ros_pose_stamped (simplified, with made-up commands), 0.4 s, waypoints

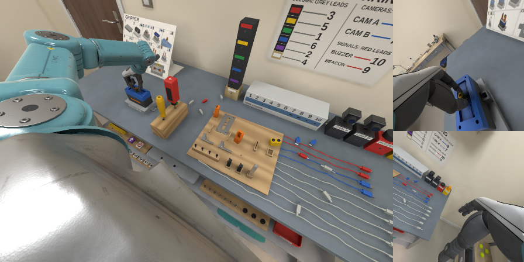R 369 -449 405, 0 0 -100, 100 0 0, 96, tips 15 -12 123, 21 106 124, 4 106 125. L 330 710 104, -2 3 -100, 46 -89 -4, 8, tips 15 -31 124, 15 -63 126, 6 -45 63. Base. Head 45 52. Camera 98 53 570, 43 43 -79, 71 -71 0
right_pose: {position: {x: 0.3691, y: -0.4486, z: 0.4049}, orientation: {x: -0.707, y: -0.707, z: 0.000, w: 0.000}}
right_gripper: {position: 0.0960}
right_thumb: {thumb_x: 0.0150, thumb_y: -0.0120, thumb_z: 0.1231}
right_index: {index_x: 0.0212, index_y: 0.1056, index_z: 0.1242}
right_middle: {middle_x: 0.0040, middle_y: 0.1063, middle_z: 0.1253}
left_pose: {position: {x: 0.3300, y: 0.7105, z: 0.1038}, orientation: {x: -0.971, y: -0.238, z: 0.008, w: 0.016}}
left_gripper: {position: 0.0082}
left_thumb: {thumb_x: 0.0152, thumb_y: -0.0306, thumb_z: 0.1243}
left_index: {index_x: 0.0154, index_y: -0.0629, index_z: 0.1258}
left_middle: {middle_x: 0.0064, middle_y: -0.0449, middle_z: 0.0625}
base: {forward: 0.0000, left: 0.0000, turn_left: 0.000}
head: {pan: 0.785, tilt: 0.912}

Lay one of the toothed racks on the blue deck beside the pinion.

left_pose: {position: {x: 0.3300, y: 0.7105, z: 0.1057}, orientation: {x: -0.971, y: -0.238, z: 0.008, w: 0.016}}
left_gripper: {position: 0.0136}
left_thumb: {thumb_x: 0.0153, thumb_y: -0.0265, thumb_z: 0.1243}
left_index: {index_x: 0.0150, index_y: -0.0669, index_z: 0.1256}
left_middle: {middle_x: 0.0065, middle_y: -0.0431, middle_z: 0.0728}
